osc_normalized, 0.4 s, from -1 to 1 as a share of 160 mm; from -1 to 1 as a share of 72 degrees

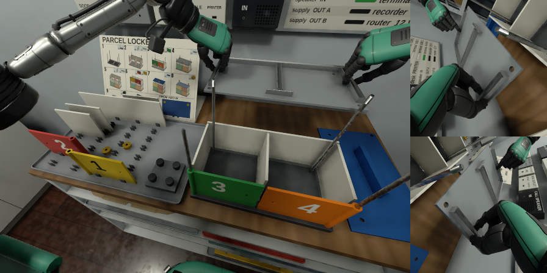R 600 -214 255, 47 0 -88, 0 100 0, 1, tips 16 35 124, 19 57 126, 6 45 63, -10 43 56, -22 42 51. L 600 120 254, 47 0 -88, -1 100 0, 1, tips 17 -34 124, 18 -56 126, 6 -45 63, -10 -42 56, -22 -42 51. Base. Head 15 40. Camera 142 22 480, 64 20 -74, 26 -96 -4

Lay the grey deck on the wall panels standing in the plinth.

[-0.197, -0.005, 0.394, 0.000, 0.000, 0.000, 1.00, 0.000, 0.000, 0.000, 0.000, 0.000, 0.000, 0.000, 0.000, 0.000, 0.000, 0.000, 0.000, 0.000, 0.000, 0.000, -0.184, -0.011, 0.383, 0.000, 0.000, 0.000, 1.00, 0.000, 0.000, 0.000, 0.000, 0.000, 0.000, 0.000, 0.000, 0.000, 0.000, 0.000, 0.000, 0.000, 0.000, 0.000, 0.000, 0.000, 0.000, 0.000, 0.000]
